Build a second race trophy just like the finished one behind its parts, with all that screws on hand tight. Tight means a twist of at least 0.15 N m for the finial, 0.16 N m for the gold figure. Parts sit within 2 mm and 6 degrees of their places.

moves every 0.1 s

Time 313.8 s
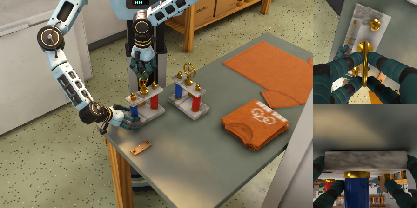C543 R468743488561562549437501578089t519449631i519555631m481531632r481466632e400657504 L485691497500600501587500450001t519509630i519492631m481491630r481508631e550596507

Rt500518500i500470500m500496499r500507499
Rt500512501i500476501m500512502r500499500
Rt500508501i500482502m500520503r500493501
Rt500506501i500485502m500518502r500491500 L501500502500506500500
Rt500506501i500487502m500514500r500492500 L501500502500513500500
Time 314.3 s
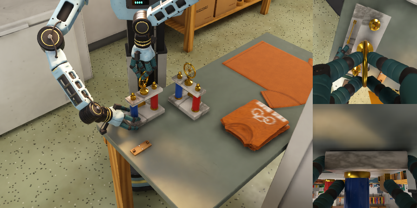C543 R468743488561562549437501578091t519448631i519555630m481537632r481462632e400657504 L485691497500600501586500449001t519509630i519492631m481491630r481508631e550596507

Rt500505500i500489501m500509499r500493499 L501500501500520500500
L502500501500524500500
Rt500508501i500484502m500498500r500501500 L501499501500526500500
Rt500512501i500479501m500491500r500509500 L501499501500527500500
Rt500513501i500478501m500490500r500510500 L501499501500527500500
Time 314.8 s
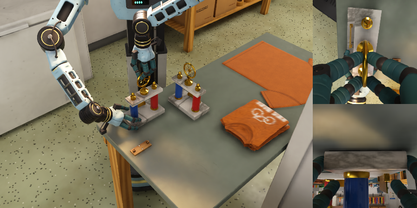C543 R468743489561562549437501578091t519448630i519555631m481542632r481458632e400657504 L485691497501600501566500425001t519509630i519492631m481491630r481508631e551598506

Rt500512501i500480501m500494500r500506500 L501499502499526500500
Rt500509501i500484501m500502500r500498500 L501499502499526500500
Rt500508501i500487501m500506500r500494500 L501499502500526500500
Rt500506501i500489501m500508500r500493500 L501500501500526500500
Ri501490501m500507500r500493500 L501500501500526500500
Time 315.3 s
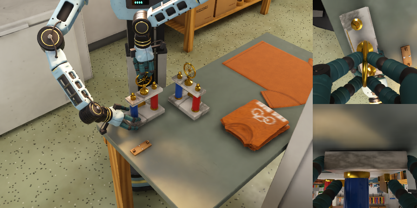C543 R468743488561562549437501578091t519448630i519555630m481541632r481459632e400657504 L485691496501600501535500406001t519509630i519492631m481491630r481508631e552600505

Rt500505501i500491501m500506500r500494500 L501500502500526500500
Rt500506501i500489502m500502500r500498500 L501500501500526500500
Rt500510501i500483502m500495500r500505500 L501499501500526500500t501485493i499527483m499526483r499474483
Rt500515501i500474501m500486500r500514500 L501499502500526500500
Rt500522500i500465499m500477498r500523498 L501499502500526500500e500501500
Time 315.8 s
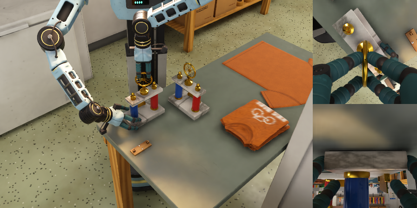C543 R468743488561562549437501578090t519448631i519555630m481541632r481460632e400657504 L484692496501600500499500400001t519509630i519492631m481492630r481508631e553602505

Rt500519500i500470500m500485499r500515499 L501499502500526500500
Rt500514501i500477501m500499500r500502500 L501499501500526500500
Rt500510501i500481501m500510501r500496500 L501499501500527501500
Rt500508501i500484502m500514501r500493500 L501499501500527501500
Rt500507501i500487502m500512500r500492500 L501499502500526501500
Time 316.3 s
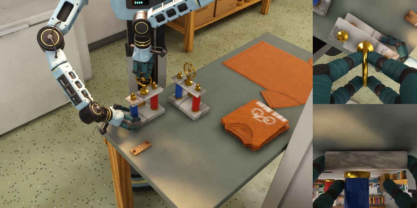C543 R468743488561562549437501578091t519448631i519555630m481535632r481463632e400657504 L484692496501600500463501407001t519509630i519492631m481492630r481509631e553603505

Rt500506501i500489502m500510500r500492500 L501499502499526500500
Rt500505501i501490502m500507500r500494500 L501499502499526500500
Ri500489502m500504500r500497500 L501499502500526500500
Rt500509501i500482501m500496500r500504500 L501499502500526500500
Rt500516501i500473501m500486500r500514500 L501499502500526500500i499527483m499525484r499473483
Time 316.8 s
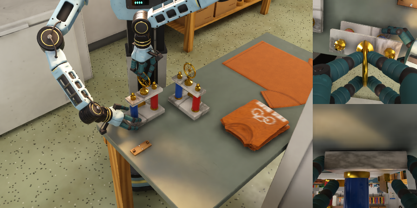C543 R468743488561562549437501578091t519448631i519555631m481544632r481456632e400657504 L484692497501600500432500426001t519509630i519492631m481492630r481509631e554604504

Rt500524500i500462498m500474497r500526497 L501499502500526500500
L501499502500526500500
Rt500518500i500471500m500494499r500507499 L501499502500526501500
Rt500512500i500477501m500509501r500499500 L501499502500526501500
Rt500509501i500481502m500516502r500494500 L501499502500526500500
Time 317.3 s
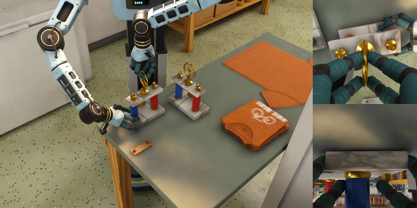C543 R468743488561562549437500578090t519449631i519556630m481526631r481466632e400657504 L484692497500600499410500455001t519509630i519492631m481492630r481509631e554605504

Rt500507501i500484502m500516502r500493500 L501499502500526500500
Rt500506501i500487502m500513501r500492500 L501499502500526500500
Rt500506501i501489501m500510500r500493500 L501499502500526500500
Rt500505501i500490501m500507499r500494500 L501499502500526500500
Rt500507501i500486502m500501500r500499500 L500499502500526500500
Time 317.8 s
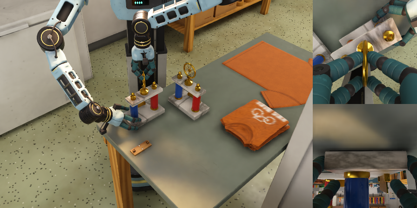C543 R468743488561562549437501578091t519448631i519555630m481544632r481457632e400657504 L483692497500600499400500490001t519509630i519492631m481492630r481509631e555607504

Rt500512501i500478501m500491500r500509500 L500499502500527500500
Rt500520500i500468499m500480498r500520498 L500498502500526500500
Rt500525499i500461497m500474496r500526496 L500498502500526500500e500500500
Rt500520500i500468499m500487498r500513498 L500498502500526500500
Rt500514501i500475501m500503501r500501500 L501498502500526500500
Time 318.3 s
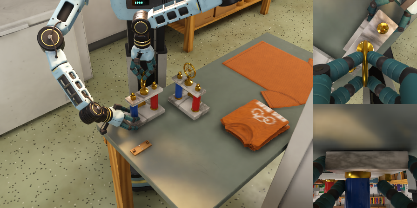C543 R469743488561562549437500578089t519450631i519556630m481523630r481467631e400657504 L483692497500600499404500527001t519509630i519492631m481492630r481509631e555607504

Rt500510501i500479502m500514503r500495501 L501498502500526500500
Rt500508501i500483502m500516502r500493501 L501498502501526500500
Rt500507501i500486502m500514500r500492500 L501498502501526500500
Rt500505501i501488502m500511500r500493500 L501498502500526500500
Ri501490501m500508499r500494499 L501498502500526500500
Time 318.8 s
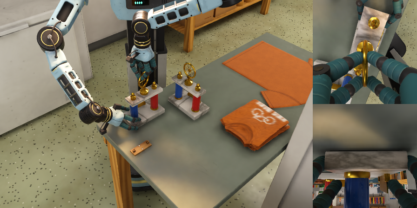C543 R468743488561562549437501578091t519448631i519555630m481541632r481459632e400657504 L484692498500600500420500559001t519509630i519492631m481492630r481509631e555609504

Ri500489502m500504500 L501498502500527500500
Rt500509501i500483502m500497500r500503500 L501498502500527500500
Rt500515501i500474501m500487500r500513500 L501499502500526500500
Rt500522500i500464499m500477498r500523498 L501499502500526500500
Rt500520500i500467499m500482498r500518498 L501499502500526500500
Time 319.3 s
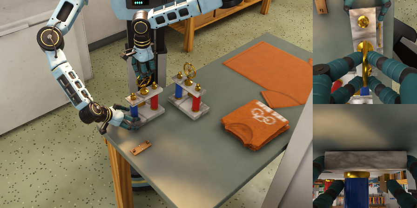C543 R468743488561562549437501578090t519448631i519555631m481534632r481465632e400657504 L484692498500600499446500584001t519509630i519492631m481492630r481509631e556610504

Rt500515501i500475501m500497500r500504500 L501498502500526500500
Rt500511501i500480501m500509501r500497500 L501498502500526500500
Rt500508500i500483501m500514501r500493500 L501498502500526500500e500499500
Rt500507501i500486502m500514501r500492500 L501499502500526500500
Rt500506501i500488502m500511500r500493500 L501499502500526500500
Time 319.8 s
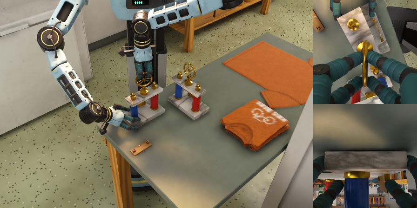C543 R468743488561562549437500578091t519448630i519555630m481538632r481461632e400657504 L484692498499600500480500598001t519509630i519492631m481492630r481509631e556610503

Rt500505501i500490502m500508500r500494500 L501499502500526500500
L501499502500526500500
Rt500509501i500484501m500498500r500502500 L501499502500526500500
Rt500514501i500475501m500488500r500512500 L501499502500526500500
Rt500521500i500465499m500478498r500523498 L501499502500526500500
